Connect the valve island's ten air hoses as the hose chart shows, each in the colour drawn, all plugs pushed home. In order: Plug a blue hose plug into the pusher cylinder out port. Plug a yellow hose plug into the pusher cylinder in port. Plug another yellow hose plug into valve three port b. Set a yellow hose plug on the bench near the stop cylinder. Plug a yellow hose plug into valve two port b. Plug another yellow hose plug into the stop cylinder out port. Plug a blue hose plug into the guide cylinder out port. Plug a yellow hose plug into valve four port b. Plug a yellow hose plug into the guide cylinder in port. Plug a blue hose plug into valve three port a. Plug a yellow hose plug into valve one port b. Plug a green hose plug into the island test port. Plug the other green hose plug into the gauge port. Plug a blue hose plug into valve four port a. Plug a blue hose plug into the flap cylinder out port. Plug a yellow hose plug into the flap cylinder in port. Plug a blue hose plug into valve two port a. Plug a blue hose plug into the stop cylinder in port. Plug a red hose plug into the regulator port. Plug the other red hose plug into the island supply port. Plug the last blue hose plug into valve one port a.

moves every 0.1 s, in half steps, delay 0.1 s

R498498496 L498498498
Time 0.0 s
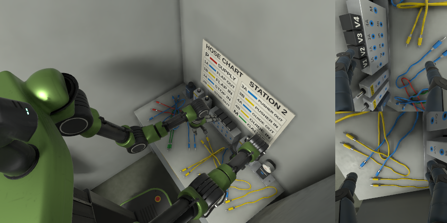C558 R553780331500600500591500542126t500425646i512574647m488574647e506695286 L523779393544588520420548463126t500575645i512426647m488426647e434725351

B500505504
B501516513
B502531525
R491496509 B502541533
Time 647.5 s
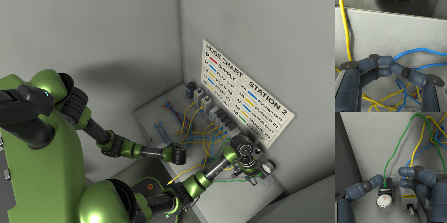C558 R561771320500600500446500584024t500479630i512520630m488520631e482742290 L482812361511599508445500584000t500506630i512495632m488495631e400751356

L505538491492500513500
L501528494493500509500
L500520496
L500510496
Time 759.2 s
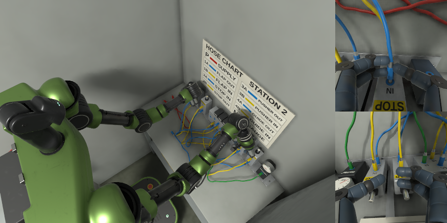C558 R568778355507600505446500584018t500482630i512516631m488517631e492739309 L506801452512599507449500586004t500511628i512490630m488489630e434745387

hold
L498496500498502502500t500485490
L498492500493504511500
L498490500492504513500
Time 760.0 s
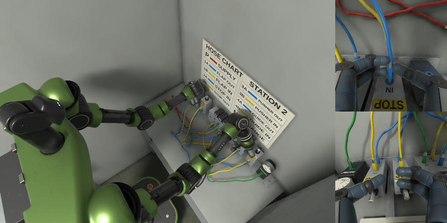C558 R568778355507600505446500584018t500482630i512516631m488517631e492739309 L506800452505600503451500587004t500510627i512490630m488488630e437742390

L506498503
L506498503
hold
hold
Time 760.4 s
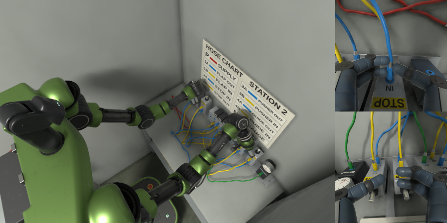C558 R568778355507600505446500584018t500482630i512516631m488517631e492739309 L507800453505600502451500587004t500510627i512489630m488488630e438740390

hold
L502496500500498500500
L502496500500494502500
L504496500
L506498501
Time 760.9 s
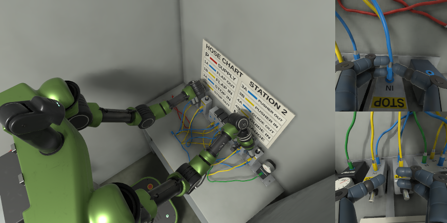C558 R568778355507600505446500584018t500482630i512516631m488517631e492739309 L507800452504600502449500586004t500510627i512490630m488488630e439740391

L506498503
L509498505
L511496507
L513496506
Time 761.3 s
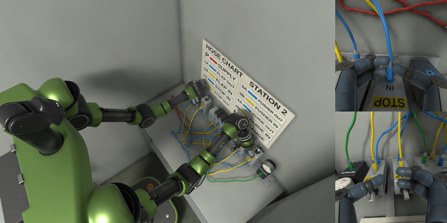C558 R568778355507600505446500584018t500482630i512516631m488517631e492739309 L507800453504600502449500586004t500510627i512489630m488488630e440739391

L513496508
hold
L509496505
hold
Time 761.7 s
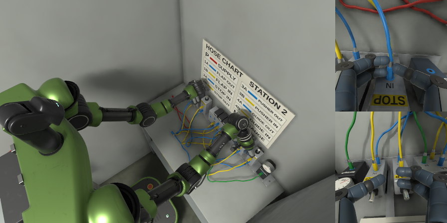C558 R568778355507600505446500584018t500482630i512516631m488517631e492739309 L508800453504600502449500586004t500510627i512489630m488488630e441737392

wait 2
L509496505
hold
L504498501
L502498500
L498498498
L498496496
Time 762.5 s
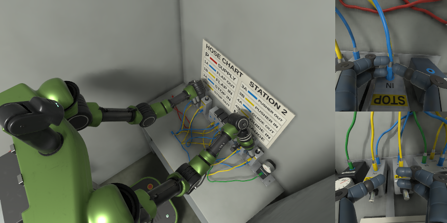C558 R568778355507600505446500584018t500482630i512516631m488517631e492739309 L508800453504600503449500586004t500510627i512490630m488488630e441738392

hold
L498498498
hold
hold
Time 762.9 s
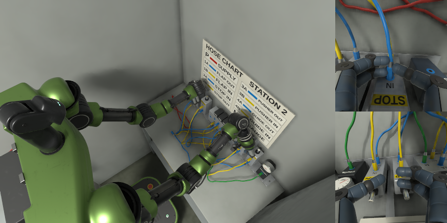C558 R568778355507600505446500584018t500482630i512516631m488517631e492739309 L508800453504600503449500586004t500510627i512490630m488488630e440738391

Lt500487491i500511493m500512493
L500498498t500495496i500505496m500506496
Lt500504501i500497499m500498499
Lt500507502i500494500m500496500
Lt500507502i500494500m500495500
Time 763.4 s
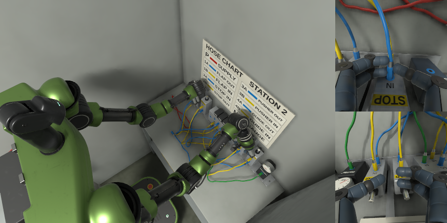C558 R568778355507600505446500584018t500482630i512516631m488517631e492739309 L508800453504600503449500586008t500512627i512488630m488487630e440738391

Lt500507503
Lt500502501m500498500
Li500500501
Lm500501500
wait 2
L493486495500500498500
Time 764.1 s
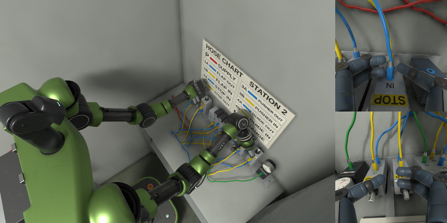C558 R568778355507600505446500584018t500482630i512516631m488517631e492739309 L508800453504600503449500586018t500518630i512483631m488484630e440738391

L489474493501500496500
L485460490503500496500
L484458488503500496500
L489468491
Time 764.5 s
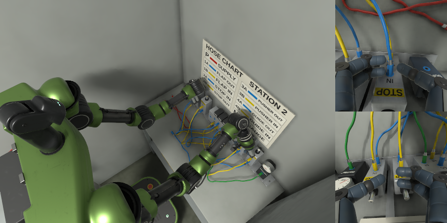C558 R568778355507600505446500584018t500482630i512516631m488517631e492739309 L506795452506600504449500586017t500518630i512483631m488484630e438741390

hold
hold
hold
L492498501500494500500
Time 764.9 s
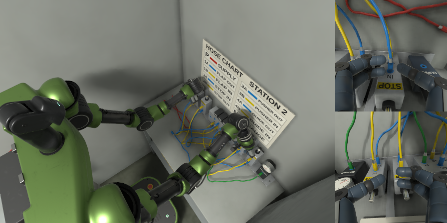C558 R568778355507600505446500584018t500482630i512516631m488517631e492739309 L506792452507600504449500586017t500518630i512483631m488484630e436743389

L482496502500486500500m500499501
L471496508500474500500
L463498511500466500500
L457500513498460500500
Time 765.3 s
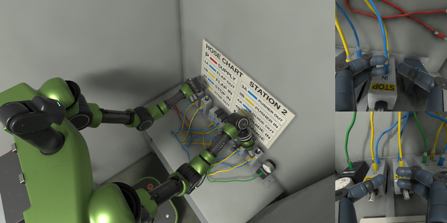C558 R568778355507600505446500584018t500482630i512516631m488517631e492739309 L502792453507600505440500580018t500518630i512483631m488483631e436743389

L458500515498460500500i500499500m500499500
L458498515498458500500
L460498515498458500500
L462498515498458498500
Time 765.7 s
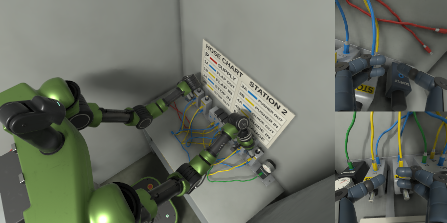C558 R568778355507600505446500584018t500482630i512516631m488517631e492739309 L495792456506600506421501562018t500518630i512483631m488482631e434743392

L462498517498460498500t500501500
L462502517499460494500
L462508517501462490500i500499500
L462516515504462483500
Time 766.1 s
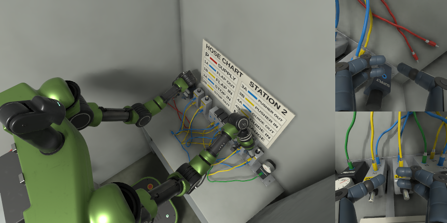C558 R568778355507600505446500584018t500482630i512516631m488517631e492739309 L488793459507600506408504540019t500519630i512483631m488482631e433742395

L463522513504464481500
L463530513502464484500
L466536514498464486500m500499499
L468544514493462491500
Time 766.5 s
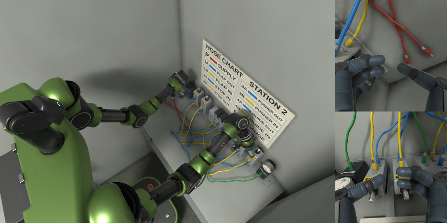C558 R568778355507600505446500584018t500482630i512516631m488517631e492739309 L482797462515598510402513518020t500519630i512482631m488482631e427746395

L473550511489462495500t500501500
L479552507488468501500
L484548504488476503500
L488538501491484505500
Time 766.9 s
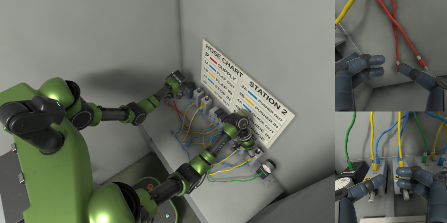C558 R568778355507600505446500584018t500482630i512516631m488517631e492739309 L478807464515599508401516495021t500520630i512482631m488481630e425745398

L492524501495490505500
L496512499496494502500
hold
hold
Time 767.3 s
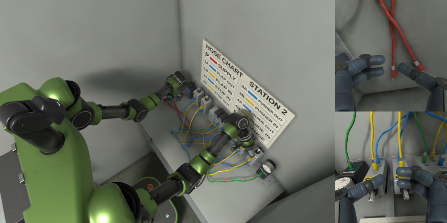C558 R568778355507600505446500584018t500482630i512516631m488517631e492739309 L476812465512599505402513488021t500520630i512482631m488481630e427742402

hold
L500502496500498500500t500497499i500502499m500503500
L500508496500496502500m500501500
L501518496498492502500t500498500m500502501
L501524496497490504500t500498499i500502499m500501500
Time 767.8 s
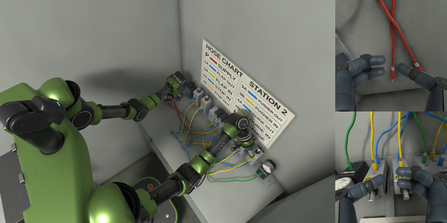C558 R568778355507600505446500584018t500482630i512516631m488517631e492739309 L476813465512599504402512486018t500518629i512483630m488483630e428741402

L501528496497492504500t500500501i500500501m500500501
L501528496497494504500i500501500m500501500
L500526496497498504500
L500520498
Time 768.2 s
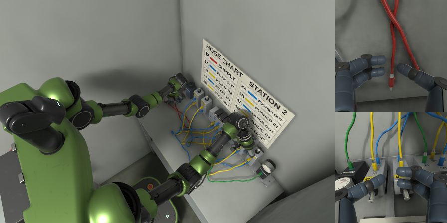C558 R568778355507600505446500584018t500482630i512516631m488517631e492739309 L477818464509600502402509481017t500517630i512484631m488483631e431737406

L498514498498500502500
L498510496t500500499
hold
hold
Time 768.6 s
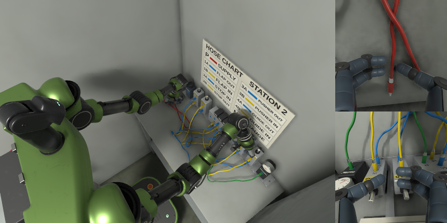C558 R568778355507600505446500584018t500482630i512516631m488517631e492739309 L477821465507600501402507481016t500517629i512484630m488484631e434733409

hold
Lt500497501i500504500m500504500
Li500505500m500505500
Lt500497501m500505500
Lt500496501i500505500m500505500
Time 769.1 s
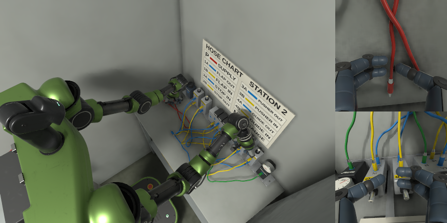C558 R568778355507600505446500584018t500482630i512516631m488517631e492739309 L477821464507600501402507481010t500514628i512487630m488487631e434732409

Lt500496501i500505500m500505500
Lt500496501i500505500m500505500
Lt500496501i500505500m500505500
Lt500496501i500505500m500506500
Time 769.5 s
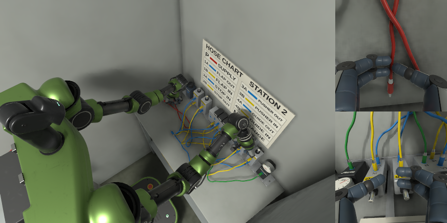C558 R568778355507600505446500584018t500482630i512516631m488517631e492739309 L477821464507600501402507481001t500510629i512492631m488492631e434732409

Lt500500501i500506499m500506499
Li500506499m500507499
Lt500497498i500503498m500503497
Lt500494497i500504497m500504497
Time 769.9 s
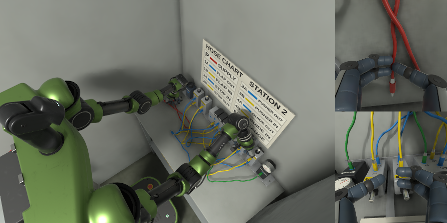C558 R568778355507600505446500584018t500482630i512516631m488517631e492739309 L477821464507600501402507481000t500510630i512495632m488495632e434732409

Lt500491495i500505496m500506495
L498502496500500500500t500491495i500506496
hold
hold
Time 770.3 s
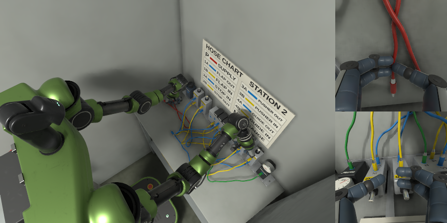C558 R568778355507600505446500584018t500482630i512516631m488517631e492739309 L477821464507600501402507481000t500509629i512495631m488495631e434732409

hold
hold
L498496496500502500500
L498490496502504498500
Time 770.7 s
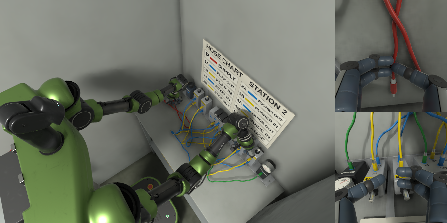C558 R568778355507600505446500584018t500482630i512516631m488517631e492739309 L477821464507600501402507481000t500509629i512495631m488495631e434732409

L497482494502506498500
L495474493504508498500
L495472493504508498500
L493476493502506498500
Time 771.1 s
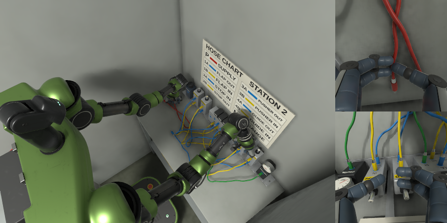C558 R568778355507600505446500584018t500482630i512516631m488517631e492739309 L477819464508600502402508484000t500509629i512495631m488495631e432736406

L495482495502504498500
L498488496502504498500
hold
hold
